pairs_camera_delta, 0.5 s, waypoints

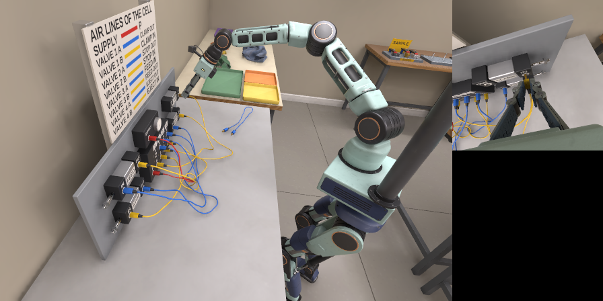R -176 -257 1082, -60 59 54, 10 -62 78, 14. Base. Camera 692, 8 -78 -62

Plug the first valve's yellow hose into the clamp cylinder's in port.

position x=-18 y=-2 z=-2 rotation rx=+0.1 ry=-0.4 rz=+0.6 grip=-14
